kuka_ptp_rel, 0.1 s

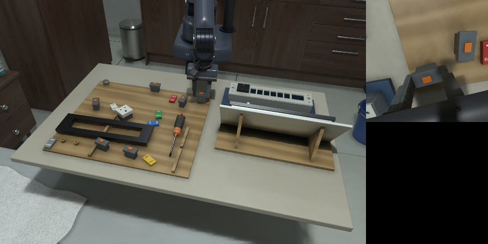R joints -8 45 87 0 48 8, 523 67 53, 0 0 -100, -1 -100 0, 43. Torso joints 492. Base. Camera 1483 125 715, -76 -10 -64, -14 99 0

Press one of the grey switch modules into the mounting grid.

PTP_REL {A1 -0.98, A2 -2.38, A3 -0.41, A4 0.23, A5 2.41, A6 -4.47}
GRIP(32.8)
